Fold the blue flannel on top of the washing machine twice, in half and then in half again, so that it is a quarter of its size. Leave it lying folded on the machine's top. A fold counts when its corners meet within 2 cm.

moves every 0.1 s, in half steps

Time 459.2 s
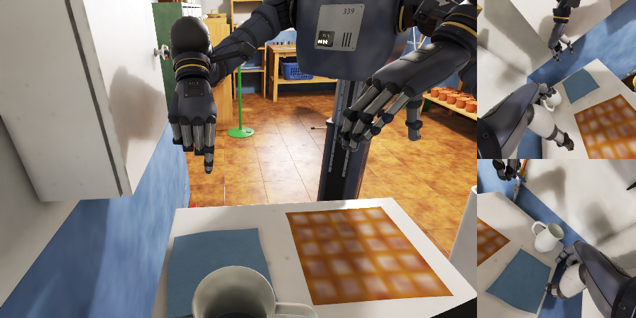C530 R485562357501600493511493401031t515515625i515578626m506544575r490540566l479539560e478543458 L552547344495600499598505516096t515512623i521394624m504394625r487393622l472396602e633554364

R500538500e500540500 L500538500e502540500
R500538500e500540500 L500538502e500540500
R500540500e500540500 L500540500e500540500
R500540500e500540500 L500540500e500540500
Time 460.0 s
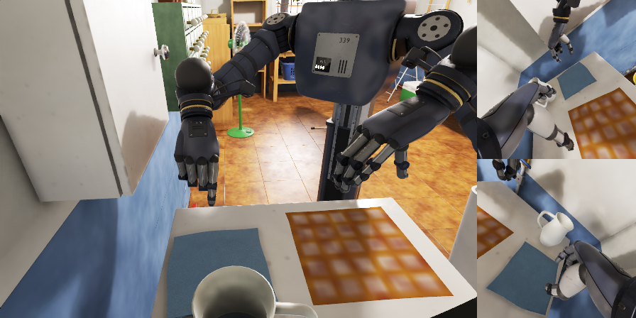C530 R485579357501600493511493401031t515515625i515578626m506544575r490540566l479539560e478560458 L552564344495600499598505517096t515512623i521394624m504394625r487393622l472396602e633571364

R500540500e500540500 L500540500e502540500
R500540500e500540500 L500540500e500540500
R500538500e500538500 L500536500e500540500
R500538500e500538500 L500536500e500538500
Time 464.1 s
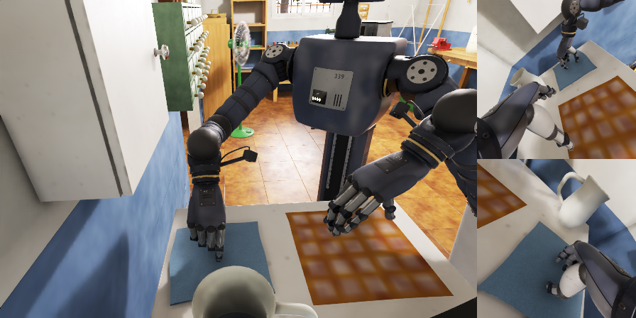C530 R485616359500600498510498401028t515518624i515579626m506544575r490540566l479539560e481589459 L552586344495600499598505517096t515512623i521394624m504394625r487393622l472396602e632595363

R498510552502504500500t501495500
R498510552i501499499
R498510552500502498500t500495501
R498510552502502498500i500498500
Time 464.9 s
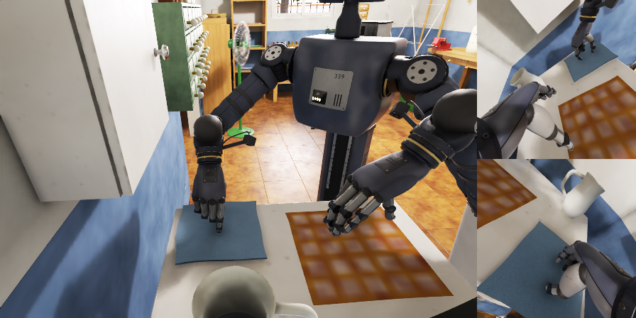C530 R485616380500600498506498400030t515516625i515578625m506544575r490540566l479539560e475596478 L552586344495600499598505516096t515512623i521394624m504394625r487393622l472396602e632595363

R498510538t500495500
R499510532500502498500
R498510524t500495500
hold
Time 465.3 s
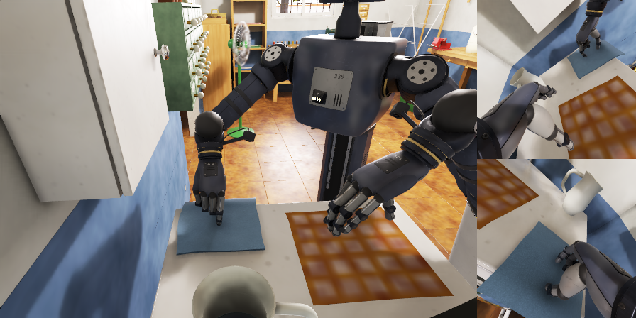C530 R485616386500600498505498400031t515515624i515578625m506544575r490540566l479539560e473598484 L552586344495600499598505517096t515512623i521394624m504394625r487393622l472396602e632595363

Ri501500500
Ri501500500
Ri500501500
Ri499500500
R498500500t500495500i499501500
R500492502498500500500t501487500i500509500
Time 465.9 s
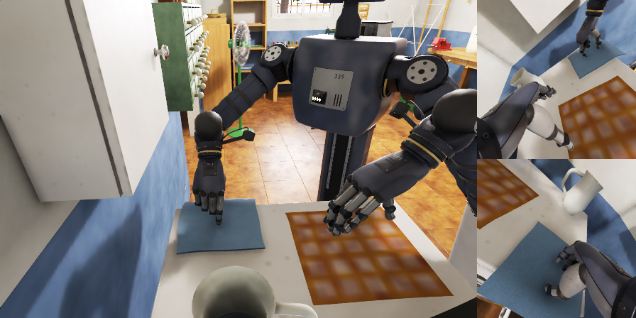C530 R484615386500600499505499400034t515512624i515579625m506544575r490540566l479539560e473598484 L552586344495600499598505517096t515512623i521394624m504394625r487393622l472396602e632595363

R499480506492500501500t501487500i500511500
R499470516486500500500t500494500i500506500
R499470530478500498500t499502500
R499480542474500498500t499505500i500498500
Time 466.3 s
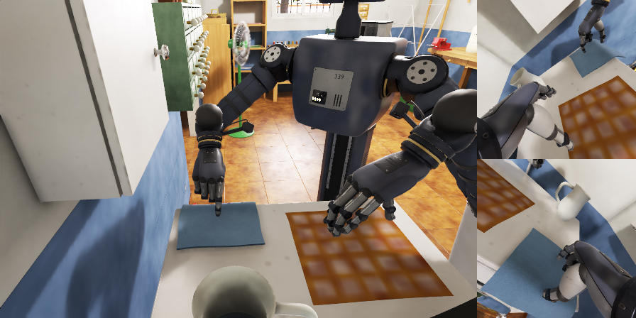C530 R484610390501599486505486401046t515505624i515587625m506544575r490540566l479539560e472599490 L552586344495600499598505517096t515512623i521394624m504394625r487393622l472396602e632595363

R500490551470500497500
R500496553468500499500i500499500
R498500552470500499500
R498506548470500499500
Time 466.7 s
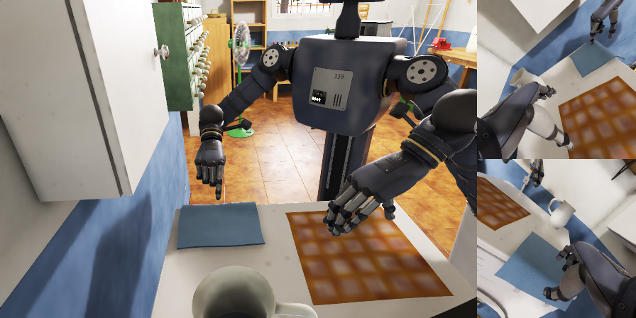C530 R484609401502593463504463407043t515507624i515586625m506544575r490540566l479539560e475603511 L552586344495600499598505517096t515512623i521394624m504394625r487393622l472396602e632595363

R499512544468500497500
R500522538468500497500
R501530533470500499500
R500534524472500499500
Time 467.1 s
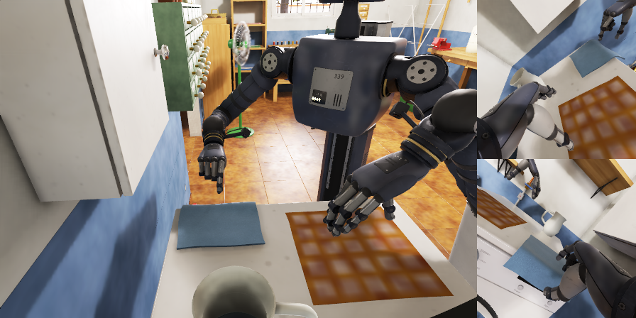C530 R484613408503582442504442418043t515507624i515586625m506544575r490540566l479539560e481604531 L552586344495600499598505517096t515512623i521394624m504394625r487393622l472396602e632595363

R498536514474500498500
R500534502478500498500
R500530488482500499500
R500520486488500500500
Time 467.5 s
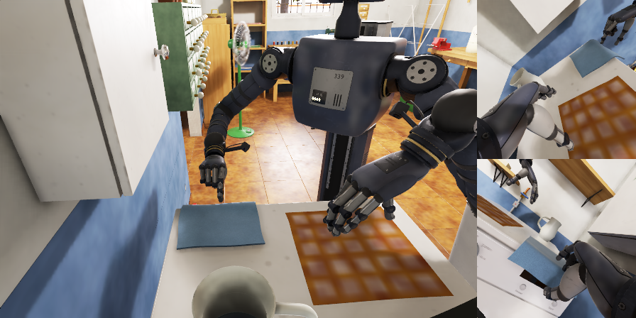C530 R484620407504572430503430428043t515507624i515586625m506544575r490540566l479539560e482602537 L552586344495600499598505517096t515512623i521394624m504394625r487393622l472396602e632595363

R499510494
hold
hold
R500500498t500499500i500502500
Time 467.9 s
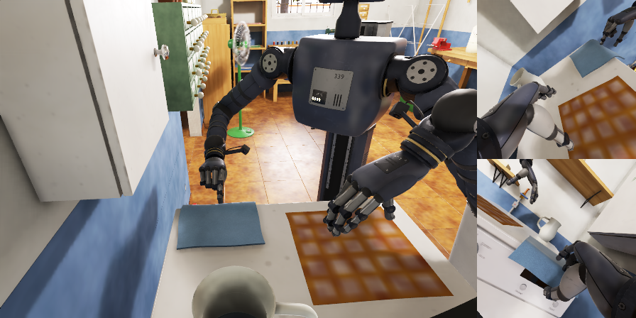C530 R484620407503571430503429429043t515507624i515586625m506544575r490540566l479539560e481601537 L552586344495600499598505516096t515512623i521394624m504394625r487393622l472396602e632595363

R501502492t500491500i500510500
R500506486t500488500i500512500
R501508480i500509500
R502508478
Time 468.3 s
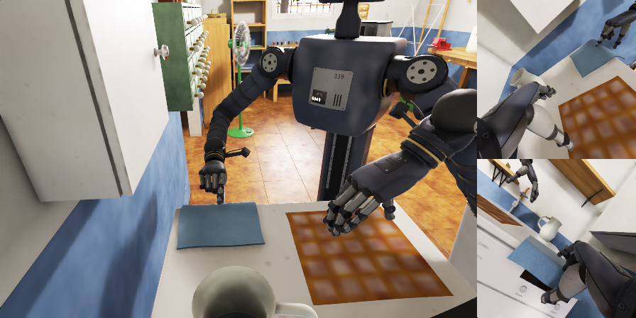C530 R484622403504571430503429429061t515496624i515599625m506544575r490540566l479539560e482603534 L552586344495600499598505517096t515512623i521394624m504394625r487393622l472396602e632595363

R502508478
R502506478
R500504476
R500500476
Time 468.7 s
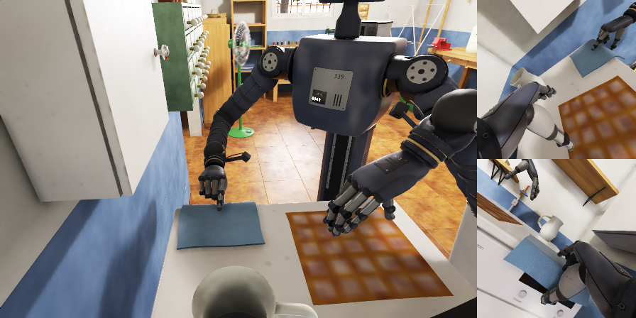C530 R484623399504571430503430429061t515495624i515599625m506544575r490540566l479539560e483606529 L552586344495600499598505517096t515512623i521394624m504394625r487393622l472396602e632595363

R501500480
R501500484
R500500488
R501498492t500504500i500496500
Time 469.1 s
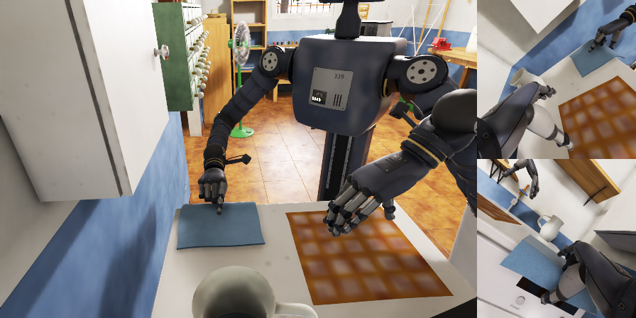C530 R484623395503571430503430429061t515495624i515599625m506544574r490540566l479539560e483608525 L552586344495600499598505517096t515512623i521394624m504394625r487393622l472396602e632595363

R500498498t500505500i500495500
R499496504i500496500
R499494506t500504500i500496500
R499492506t500504500i500496500
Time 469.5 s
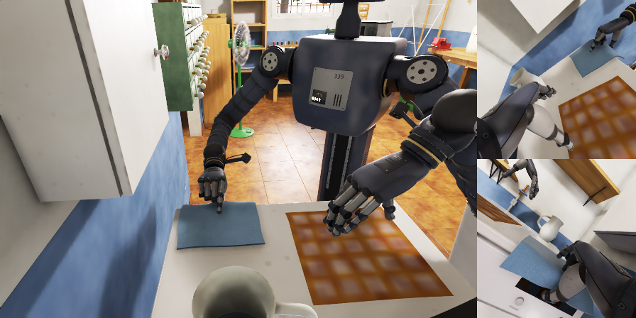C530 R484622395503571430503430429051t515501625i515592626m506544575r490540566l479539560e484608525 L552586344495600499598505517096t515512623i521394624m504394625r487393622l472396602e632595363

R501488504t500504500i500496500
R501488504t500504500i500496500
R499488506t500504500i500496500
R499486506t500504500i500496500
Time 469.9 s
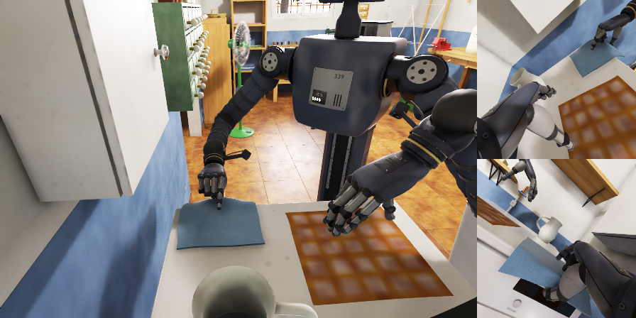C530 R484619396503571430503430429044t515506624i515587626m506544575r490540566l479539560e484608526 L552586344495600499598505517096t515512623i521394624m504394625r487393622l472396602e632595363

R501486506t500504500i500496500
R501486504t500504500i500496500
R499486504t500504500i500496500
R499486504t500504500i500495500
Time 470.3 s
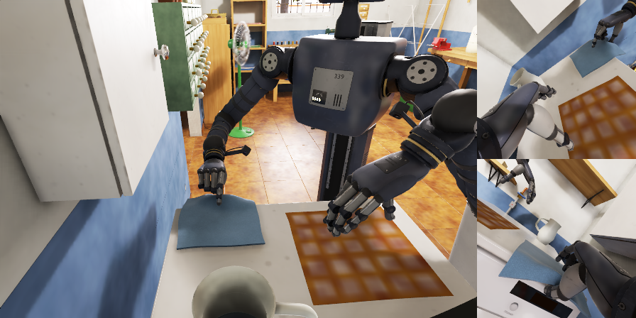C530 R484616397503571430503430429037t515511624i515581626m506544575r490540566l479539560e484608527 L552586344495600499598505517096t515512623i521394624m504394625r487393622l472396602e632595363

R499488506t500503500i500495500
R501490506t500503500i500495500
R501492506t500503500i500495500
R499492504t500504500i500495500
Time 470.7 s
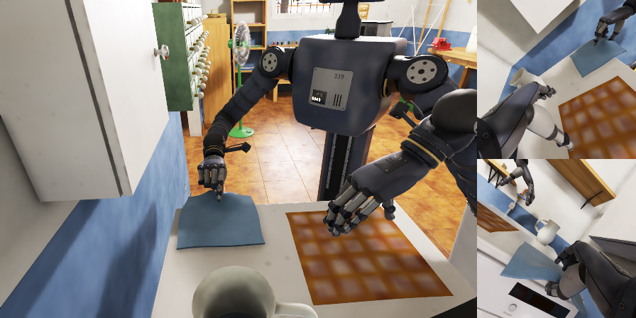C530 R484614399503571430503430429031t515514624i515576626m506544575r490540566l479539560e484608528 L552586344495600499598505517096t515512623i521394624m504394625r487393622l472396602e632595363

R499496504t500504500i500494500
R499500506t500504500i500494500
R499504506t500505500i500494500
R499504506t500505500i500494500
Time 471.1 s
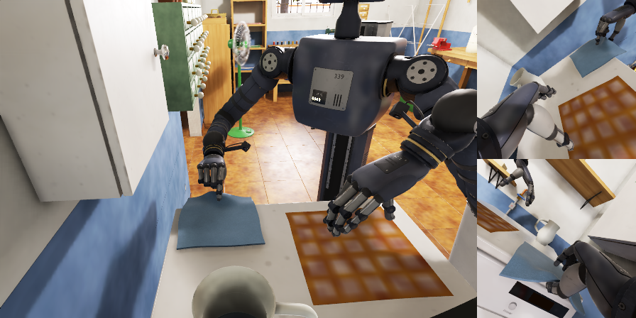C530 R484614400503571430503430429021t515520625i515568626m506544574r490540566l479539560e484607529 L552586344495600499598505517096t515512623i521394624m504394625r487393622l472396602e632595363

R501506504t500505500i500494500
R501506504t500505500i500494500
R499506506t500505500i500494500
R499504506t500505500i501493500
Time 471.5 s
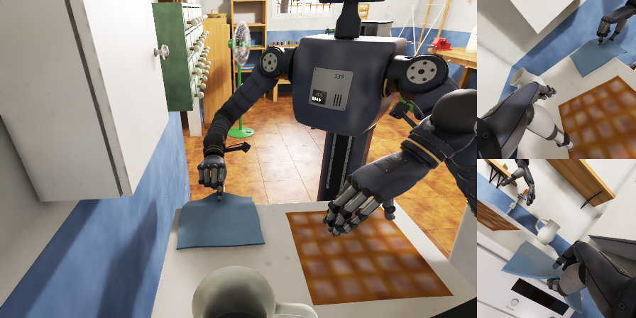C530 R484615401503571430504430429012t515525625i515561626m506544575r490540566l479539560e483606530 L552586344495600499598505517096t515512623i521394624m504394625r487393622l472396602e632595363

R499504506t500505500i501493500
R501504504t500506500i501493500
R501504504t500505500i501493499
R499504504t500506500i501493498
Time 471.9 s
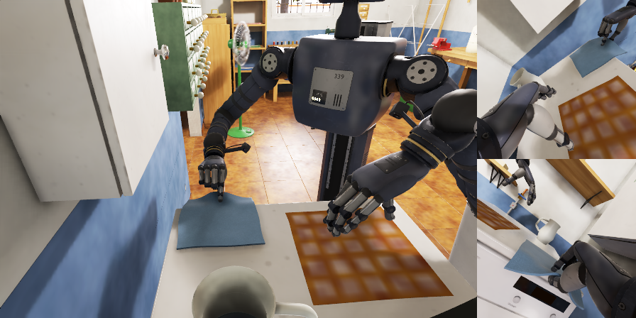C530 R484616402503571430503430429001t515532625i517553626m506544575r490540566l479539560e483606532 L552586344495600499598505517096t515512623i521394624m504394625r487393622l472396602e632595363

R499504504t500506500i501494498
Rt500507499
R500500500i500499500
Rt501510497i501492497m500500499r500500499
Rt501516495i502485495m500500497r500500497l500500497
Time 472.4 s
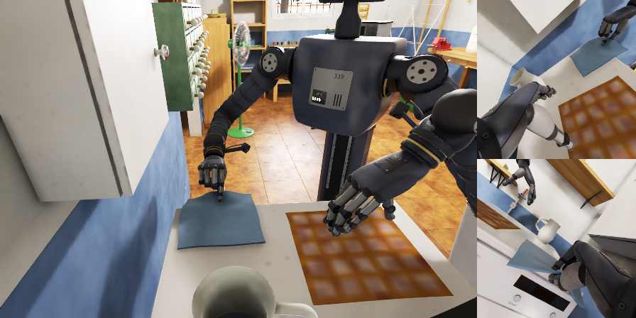C530 R484616402503571430503429429000t514534625i516553626m506544574r490540566l479539560e483605532 L552586344495600499598505517096t515512623i521394624m504394625r487393622l472396602e632595363

Rt502521493i503480492l501500497
Ri504480492m500500497r500500497
Rm500500497r500500497l501501498
Rm500500497l501500498
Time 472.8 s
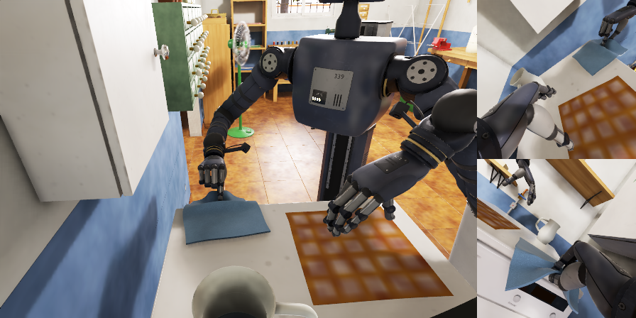C530 R484616402503571429503429429000t514534625i516552626m506544570r490540562l479540556e483605532 L552586344495600499598505517096t515512623i521394624m504394625r487393622l472396602e632595363

Rm500500497r500500497l500500498
Rm500500497l500500498
Rm500500497r500501497l500500498
Rm500500497l500501498
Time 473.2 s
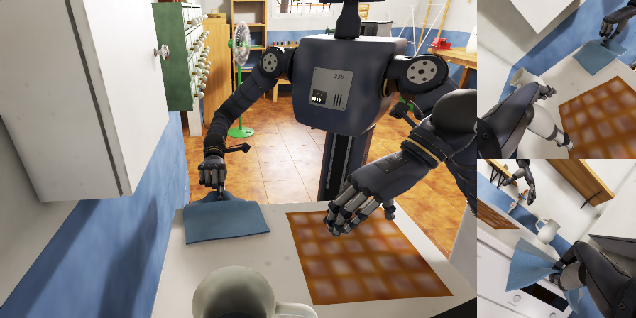C530 R484616402503571430503429429000t514534625i516552626m506544566r490540559l479540553e483605532 L552586344495600499598505517096t515512623i521394624m504394625r487393622l472396602e632595363

R502496498506500501500m500500497r500501498e511514492
R502490498514500502500m500501498l500501499e521524485
R502484500522502503500m500501498r499501499l500501499e516524476
R502478500525504506500
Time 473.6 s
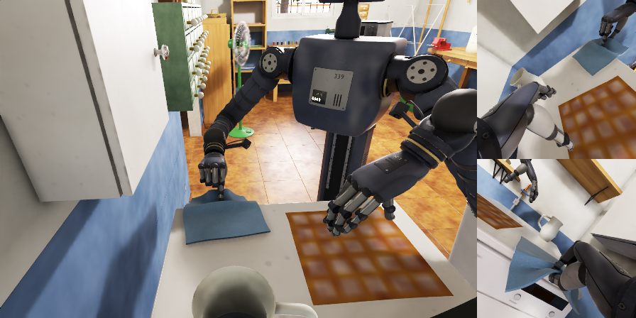C530 R485615402503576435504435424000t514534625i516552626m506545563r490541557l478541552e486609529 L552586344495600499598505517096t515512623i521394624m504394625r487393622l472396602e632595363

R500474498527504506500r500501499l500501499
R501474496531504507500r500501499
R501476494533504507500t502522492
R503478492533504509500
